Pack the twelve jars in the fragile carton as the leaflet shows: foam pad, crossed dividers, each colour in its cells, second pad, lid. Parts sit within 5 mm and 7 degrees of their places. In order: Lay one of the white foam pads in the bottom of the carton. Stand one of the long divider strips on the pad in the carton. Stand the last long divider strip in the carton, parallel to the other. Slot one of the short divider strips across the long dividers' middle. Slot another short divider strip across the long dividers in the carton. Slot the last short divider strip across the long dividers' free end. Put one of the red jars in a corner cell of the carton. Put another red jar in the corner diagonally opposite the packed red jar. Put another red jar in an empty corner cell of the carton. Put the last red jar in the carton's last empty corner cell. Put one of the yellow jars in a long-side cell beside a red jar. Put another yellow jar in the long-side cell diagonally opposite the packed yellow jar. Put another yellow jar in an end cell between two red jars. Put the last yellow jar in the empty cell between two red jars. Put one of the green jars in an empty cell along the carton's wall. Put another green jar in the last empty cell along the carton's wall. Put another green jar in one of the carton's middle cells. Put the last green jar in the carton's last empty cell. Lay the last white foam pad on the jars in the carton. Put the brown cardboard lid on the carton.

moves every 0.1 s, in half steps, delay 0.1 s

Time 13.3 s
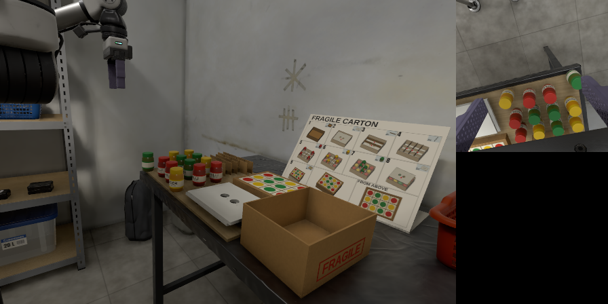C514 R416498429500600500442500581110e337480408

hold
R504502498
R512506495500500500495e500484496
R529514490e503460492
R543520483500500500491e511444493
R562528478500498500500
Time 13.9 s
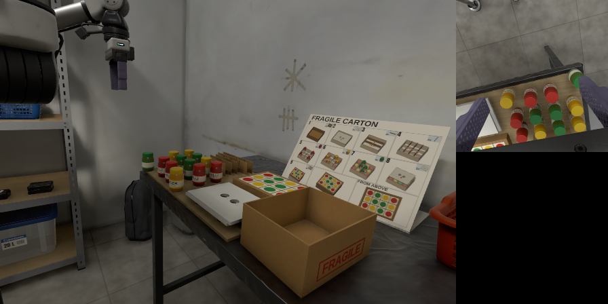C514 R418500428500600500442500581105e338476407

R574536473500498500494
R584540470e553478548
R589544466500500498494
R593544466500498498500
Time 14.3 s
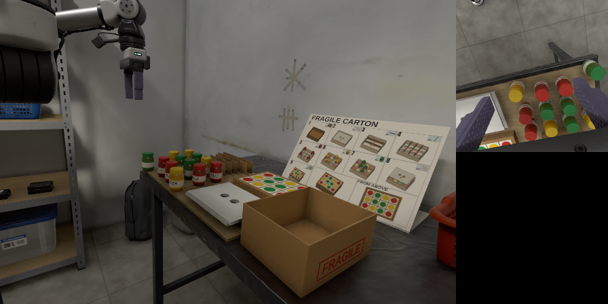C514 R432506423499600500441500581093e345469413

R593544466500498498494
R591544466e587476552
R589544466500498500494
R589546466
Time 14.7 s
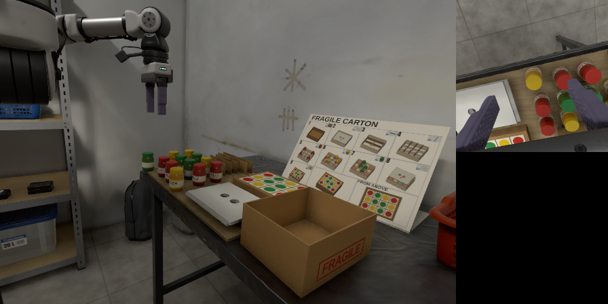C514 R451515416500600500440500580081e361465424

R590548468500498498496e604528557
R584542472
R572536475
R551524481
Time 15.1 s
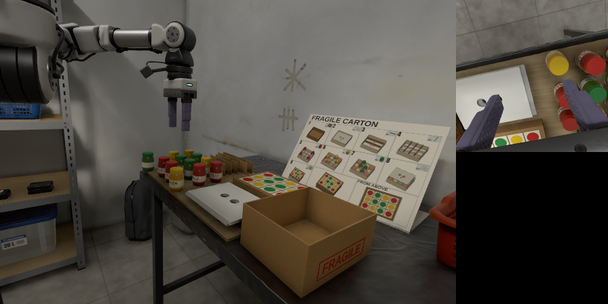C514 R468525410500600500439500580071e381467435

R533516488
R518508495
hold
hold
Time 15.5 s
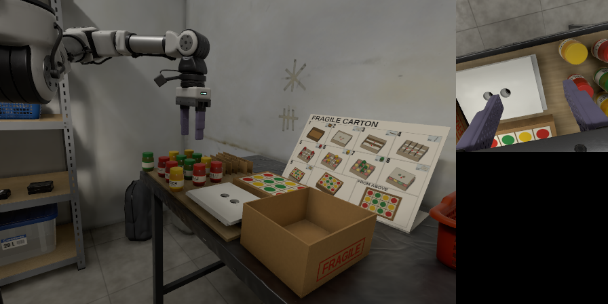C514 R476529407500600500439500579071e391467437

hold
hold
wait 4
R504506496500500500497
R512512495500500500491
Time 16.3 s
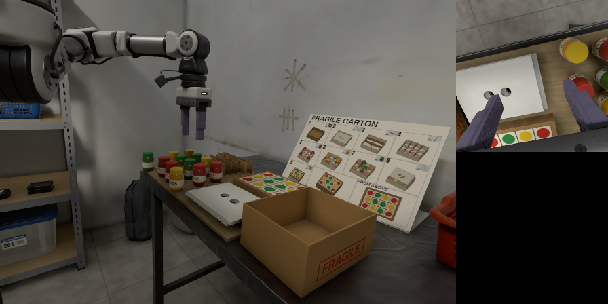C514 R476529407500600500439500579071e391467437

R527524490
R539536485500500500481
R552550477
R562558472500500500491
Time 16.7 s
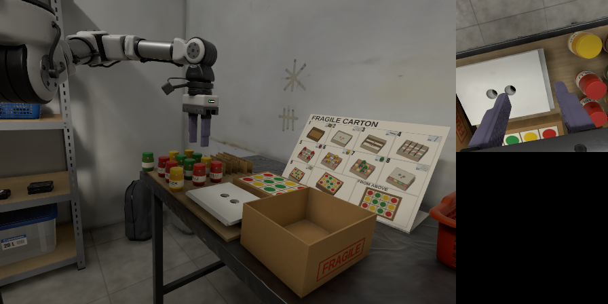C514 R482534405500600500439500580052e397468439

R568562471
R568560471500500500493
R560554476
R549544481
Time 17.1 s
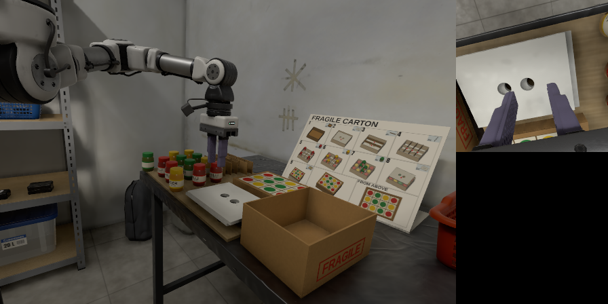C514 R495546399499600500439500579036e414473440

R533530486
R521518491
R510508497
R502502500500500498503
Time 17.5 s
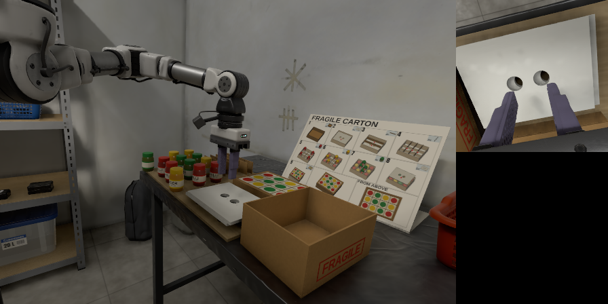C514 R502552397499600500439500579036e424477440

R500500500
hold
R500500500
R500500500500500500503
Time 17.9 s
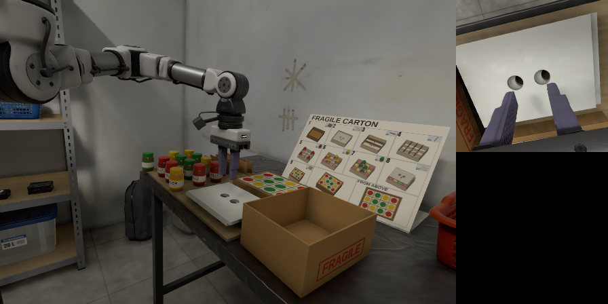C514 R502552397500600500439500580037e424477440

R500500500500500500495
hold
hold
R502506500
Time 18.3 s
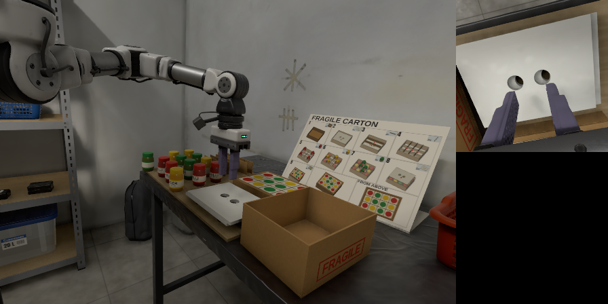C514 R502552397500600500439500580034e424477440

R504516500
R504532500
R506542498
R506548496
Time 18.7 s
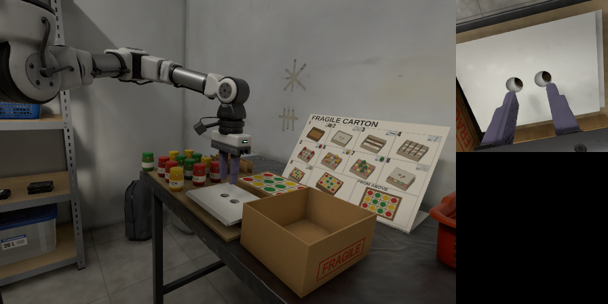C514 R502557397500600500439500579034e425479440

R506546496500502500500
R506536498
R506524500
hold
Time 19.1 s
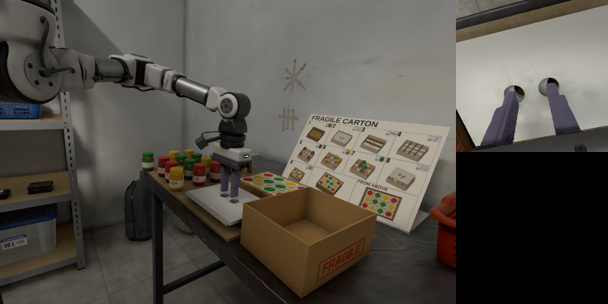C514 R504565396500600500440500580034e428484440

hold
hold
R500504498
R502508498
R502512498
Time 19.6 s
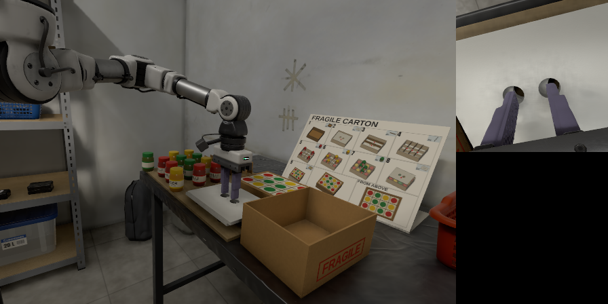C514 R504566396500600500440500580034e428484440

R502512500
R500512500
R500510500
R500506500
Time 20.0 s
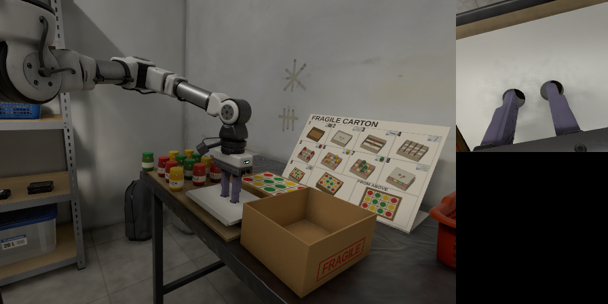C514 R504568396500600500440500580034e429486440

hold
hold
R500500500500500500466
hold
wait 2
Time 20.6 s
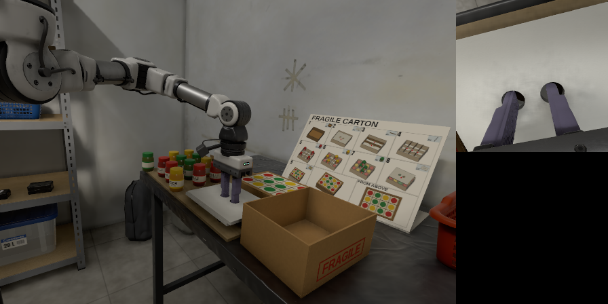C514 R504569396500600500440500580033e429486440

hold
hold
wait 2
R500492500
R500480500
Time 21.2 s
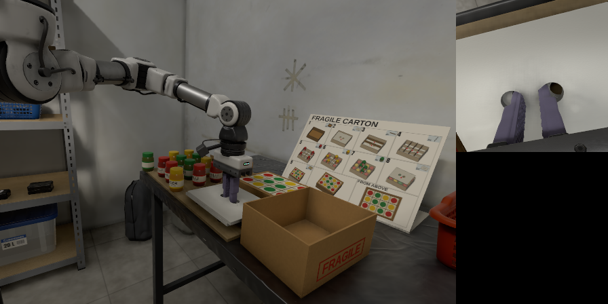C514 R504569396500600500440500580017e429486440

R500462500
R498450500
R498444500
R500444498
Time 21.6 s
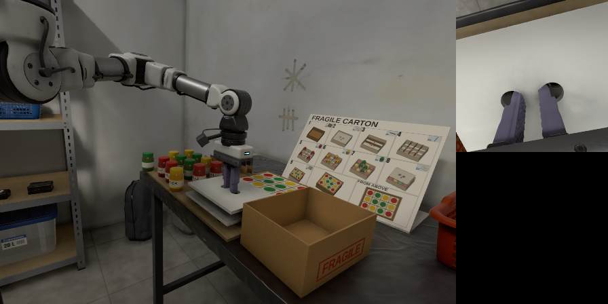C514 R504561396500600500440500580017e428483440

R502448498
R502452496500496500500
R506458494500492500500
R511466491500490502500
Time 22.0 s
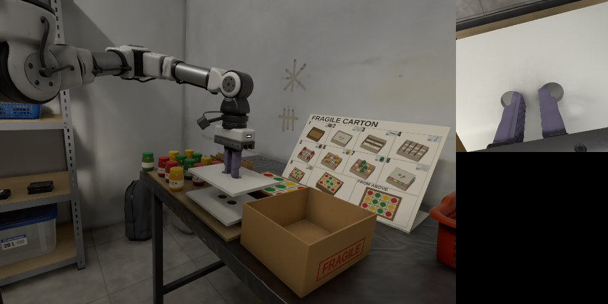C514 R504551396500600500439500579017e427477439

R517476485500482502500
R524486478500474500500
R530492474500468500500
R532498470500466500500
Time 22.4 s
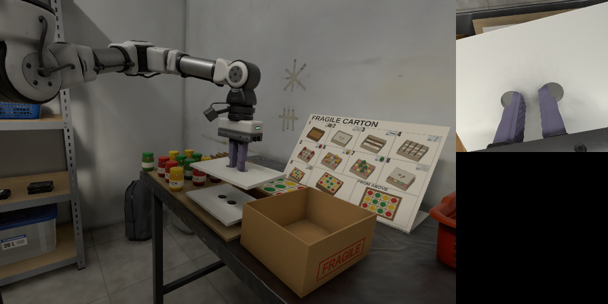C514 R508546392500600500428500570017e430474438

R532500470500466500500
R530500472500466498500
R530500472500466498500
R532500470500466498500
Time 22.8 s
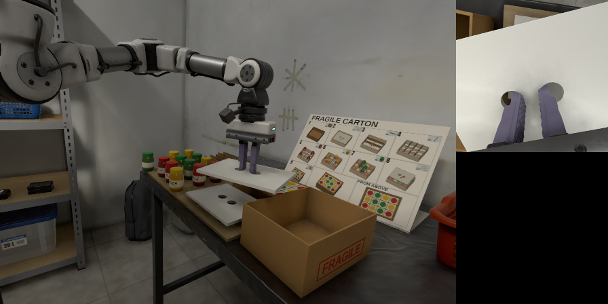C514 R515546386500600500414500551017e439473435

R532498468500466500500
R530498468500466500500
R530498468500466500500
R532498468500466500500
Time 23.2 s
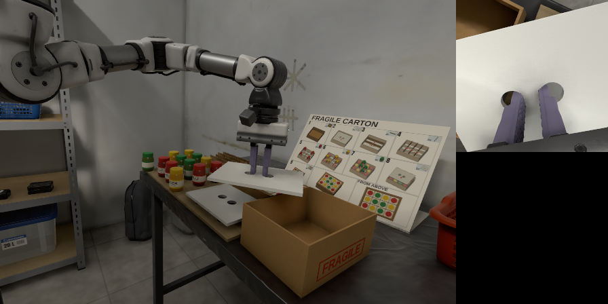C514 R521546380500600500404500529017e447472431

R532500468500466500500
R532500468500464498500
R530500468498464498500
R532500470498466500500
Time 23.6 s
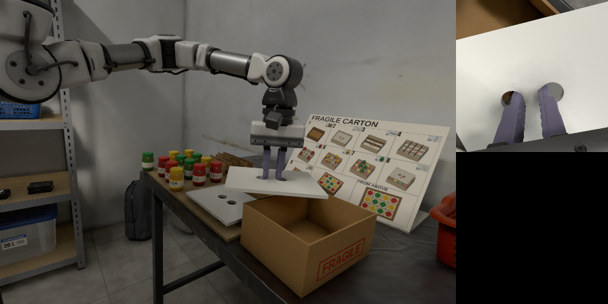C514 R527546374500600500400500504017e454471426

R532502470500466500500
R532500470500466500500
R530500470500466498500
R530500470500466500500
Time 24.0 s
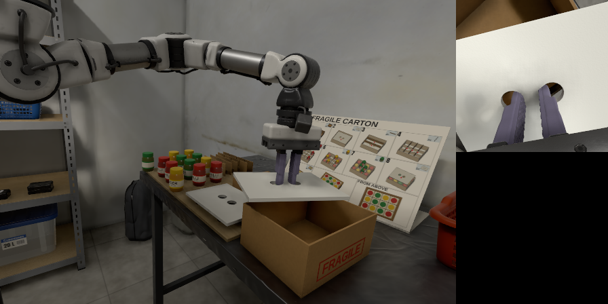C514 R534546368500600500402500480017e461471421

R532500470500466500500
R532498470500466500500
R530500472500468498500
R528502474500470498500
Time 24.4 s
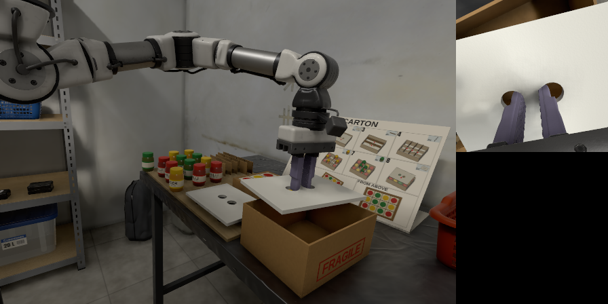C514 R540546362500600500410500457017e468471416

R521508481500478500500
R513516489500486500500
R504522496
R502522498
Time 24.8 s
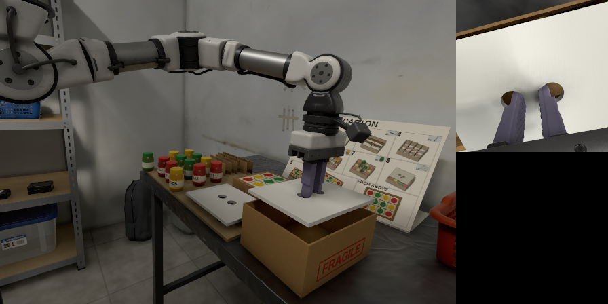C514 R544548359500600500416500445017e472472411

R500514500
hold
R500500502500498500500
hold
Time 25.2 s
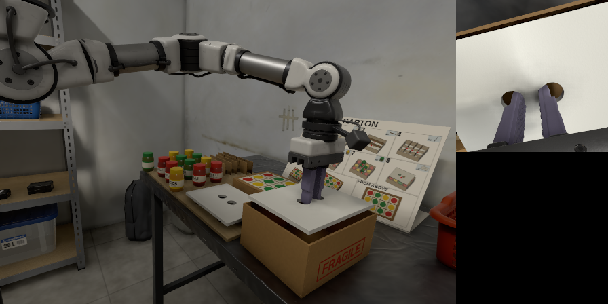C514 R544550358500600500416500445017e473473411

R500500500
hold
R500504498
R500510496500502500500
R500520496
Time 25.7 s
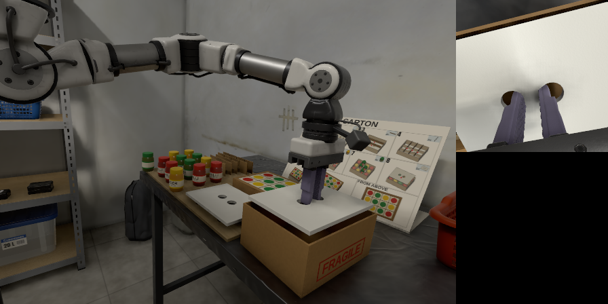C514 R544551358500600500417500444017e473473411

R500530498
R498538498
R498542498
R498542498
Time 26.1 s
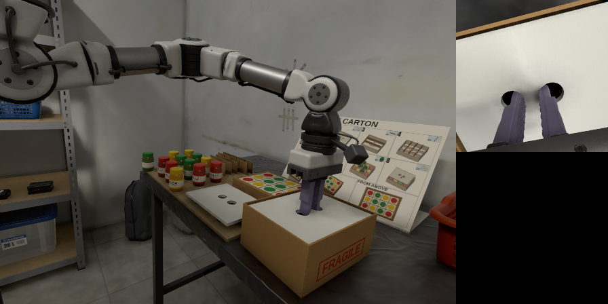C514 R544557358500600500416500445017e474476411

R500542500
R500542500
R500542502
R500542500
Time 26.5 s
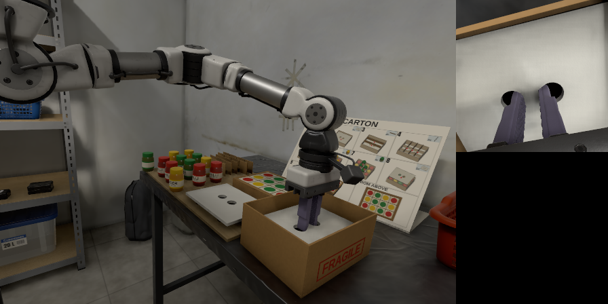C514 R544566358500600500416500445017e475481411

R500540500
R500534500
R500524500
R500516500
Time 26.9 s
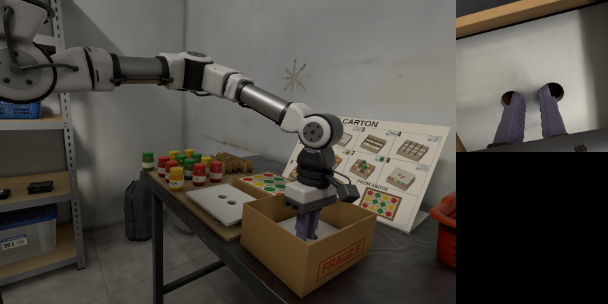C514 R544573358500600500416500445017e476485411

R502512500
R500510500
R500504500
hold
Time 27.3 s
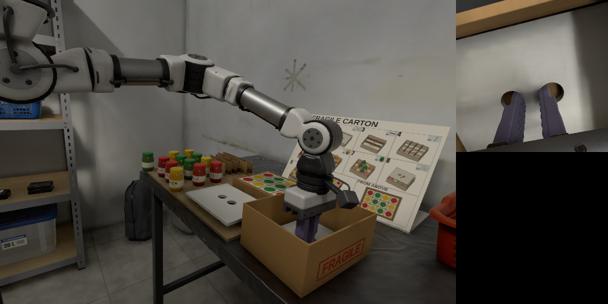C514 R544575358500600500416500445017e477486410

hold
R500502500
hold
hold
R502502500500500500515
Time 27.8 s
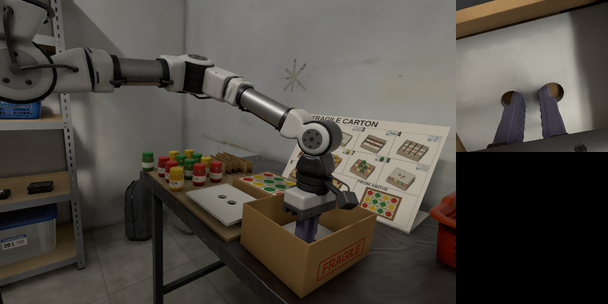C514 R544576358500600500416500445017e477487410

R500502500500500500510
hold
R500500500
hold
hold
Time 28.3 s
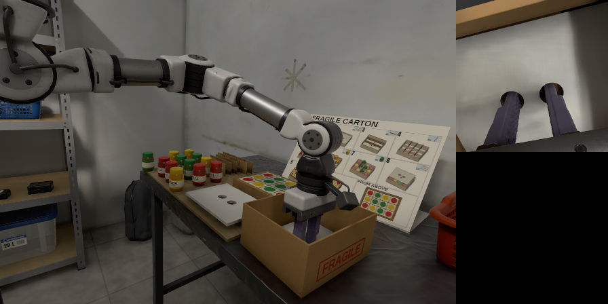C514 R544576358500600500416500445027e477487410

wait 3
R500492500
R500480500
R500460500
R500442500
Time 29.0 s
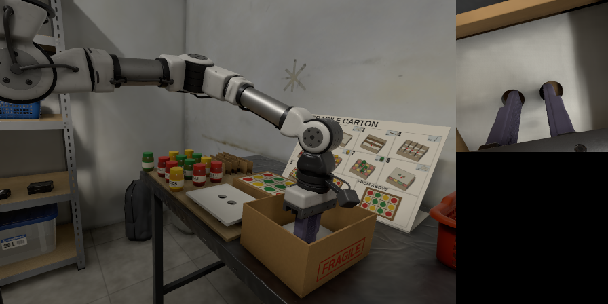C514 R544574358500600500416500445027e477486411

R500424500
R500414502500500500491
R502408502
R499414508
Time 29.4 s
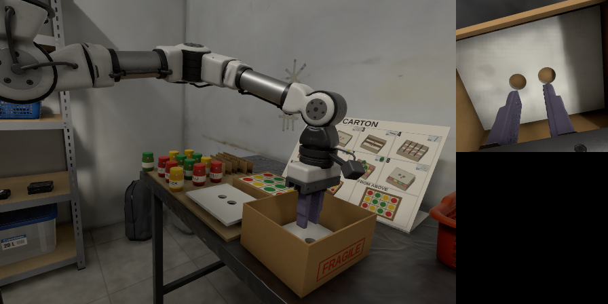C514 R544560358501600500416500445027e474478411

R494436532
R488462559500498502500
R480484585
R475496597
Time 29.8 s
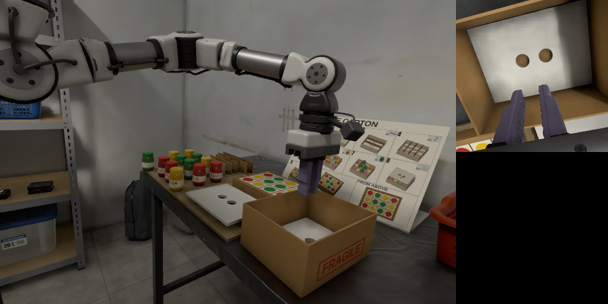C514 R543547364500600500417500445018e469472414

R475502605500498500500
R477502605
R477502605
R477500603
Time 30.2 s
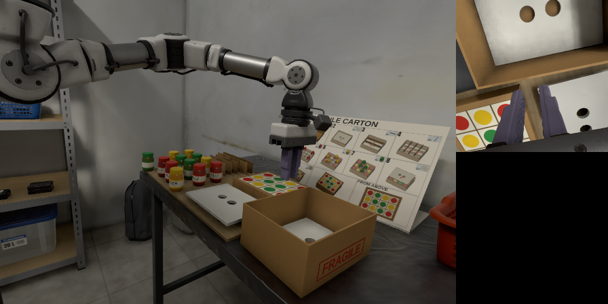C514 R538546384500600500417500444018e458471424

R475500603500498500500
R475500603
R475500605
R475502603502498500500
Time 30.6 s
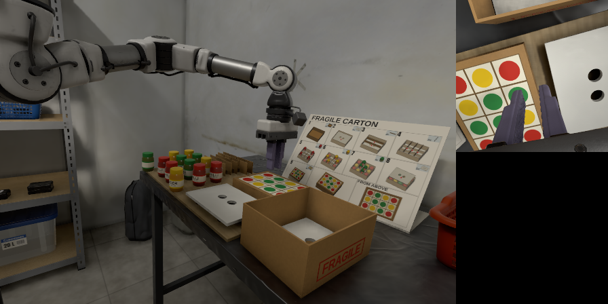C514 R533546405500600500418500443018e447472431

R473502604
R475502605500498500500
R477500609
R477502607500498500500
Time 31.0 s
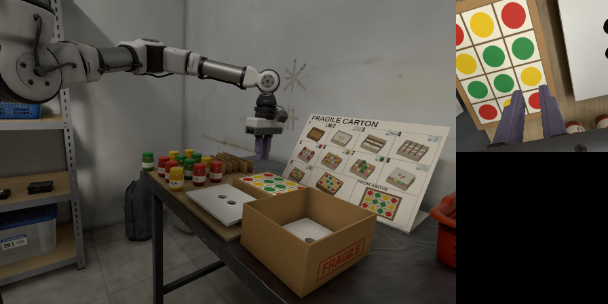C514 R528546426500600500418500442018e438474435

R477504607
R477504607
R477502607502498502500
R475502605
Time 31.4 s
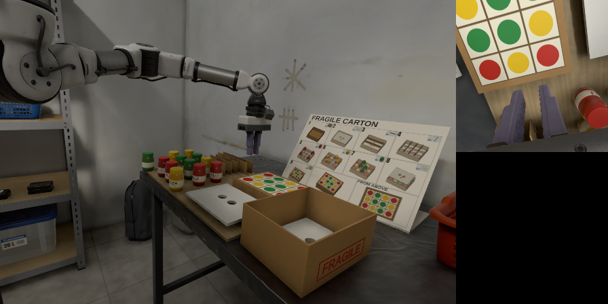C514 R523547447501600499419500442018e433477437

R475500603500498500500
R475498603
R480496591
R485500571502498500500
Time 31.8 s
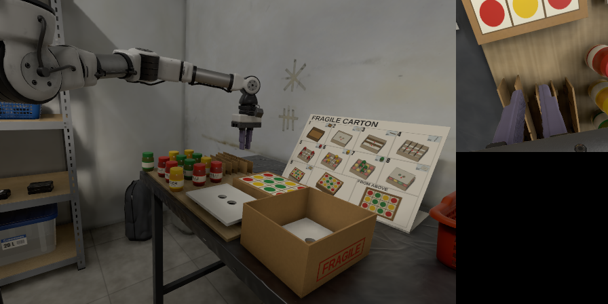C514 R517547468500600499420499441018e433480438

R491502547
R494500530
R497500516
hold
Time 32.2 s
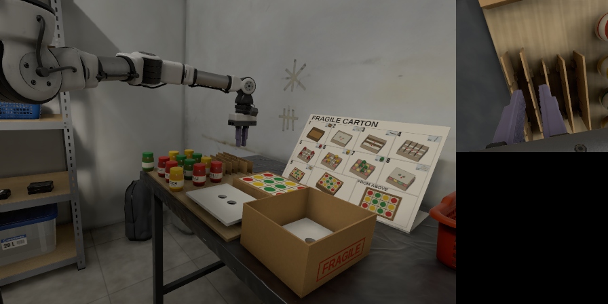C514 R515547479500600500420500440018e435482438

hold
hold
R498504506
R493510514
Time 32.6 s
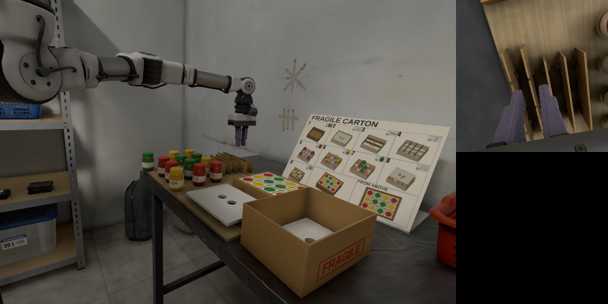C514 R515547480500600500420500440018e435482438

R484520527
R477528539
R471534546
R471536546
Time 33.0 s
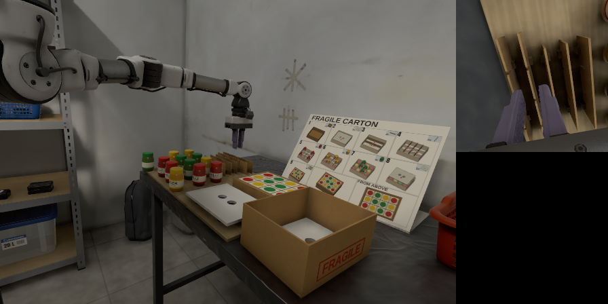C514 R511551486500600500420500440018e435485438

R475536536
R484534523
R493532512
R498532504
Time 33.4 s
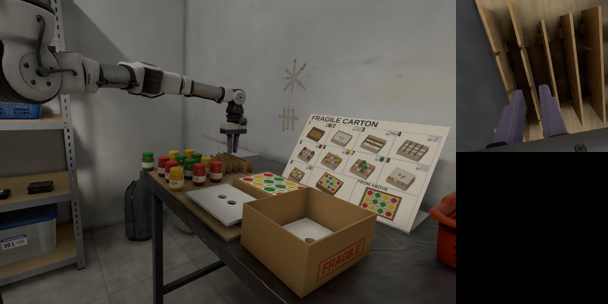C514 R507558492500600500420500440018e435489439

R500532500
R502532498
R502528500
R500522500
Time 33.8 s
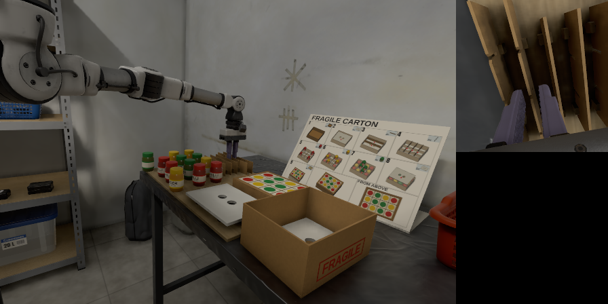C514 R507565492500600500420500440018e435493439

R500514500
hold
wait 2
R500498500500500500482
hold
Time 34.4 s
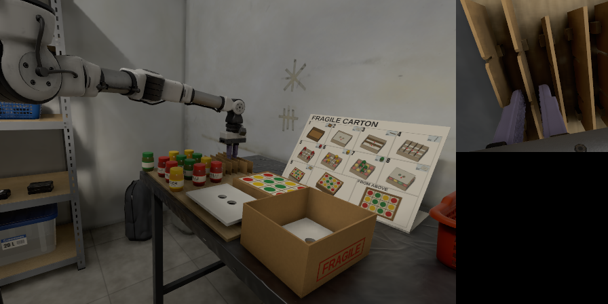C514 R507567492500600500420500440018e436495439

R500500500
hold
hold
hold
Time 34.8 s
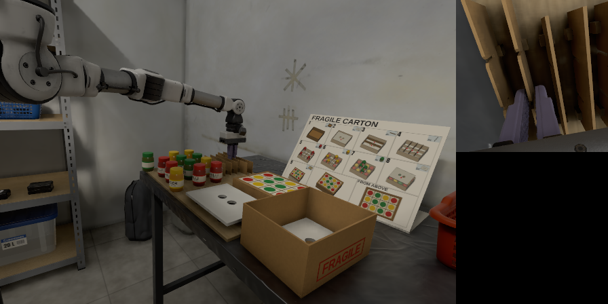C514 R507567492500600500420500440003e436495439

hold
hold
R500492500
R500484500
R500476500
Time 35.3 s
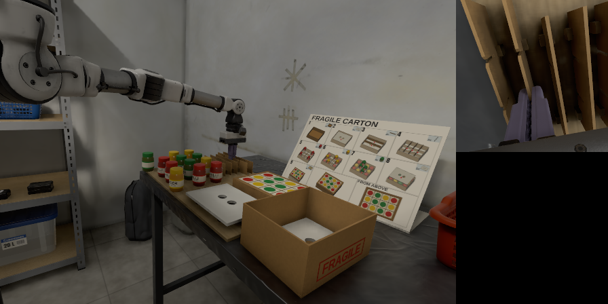C514 R507567492500600500420500440002e436494439

R500472500
R500468500
R500462500
R500448500
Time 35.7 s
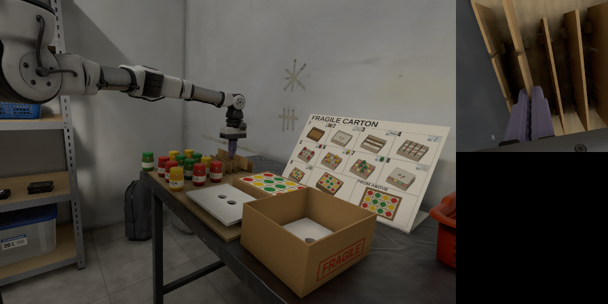C514 R507561492500600500420500440002e435492439

R500434498
R503426492500504500500
R505428480500508500500
R509440462500514500500
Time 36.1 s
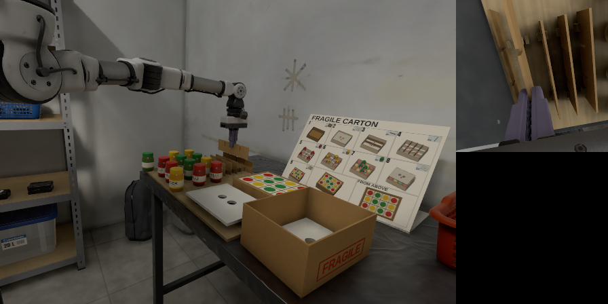C514 R507549492500600500420500440002e434485439

R512454447500520500500
R519472425498528500500
R526486410498532500500
R529496398498536500500e488476497
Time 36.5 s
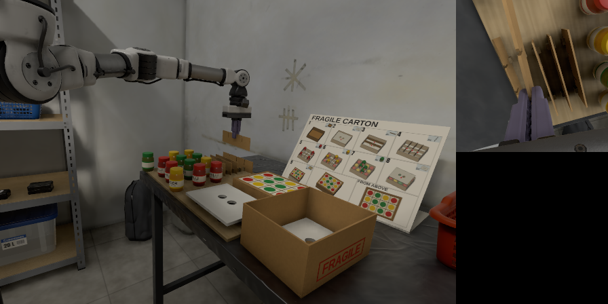C514 R510540482500600500412500452002e430478439

R527498396500536500500
R525500395500536502500
R525500397498536500500
R523502397498538500500
